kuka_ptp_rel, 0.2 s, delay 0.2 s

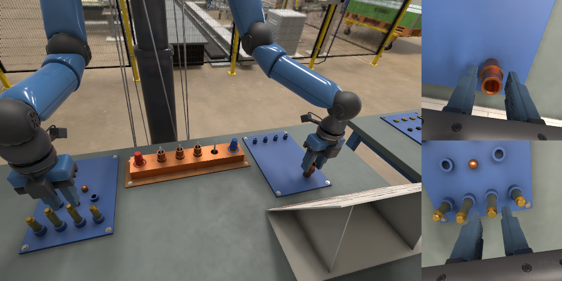R joints 4 22 74 0 -96 -4, 570 -247 104, 0 0 -100, -1 100 0, 28. L joints 26 31 51 0 -81 -25, 553 445 50, 0 0 -100, -1 100 0, 38. Torso joints 845. Base. Camera 912 -15 539, -72 22 -65, 25 97 5

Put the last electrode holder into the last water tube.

L: PTP_REL {A1 0.00, A2 -0.03, A3 0.06, A4 0.00, A5 -0.03, A6 0.00}
L: GRIP(12.3)
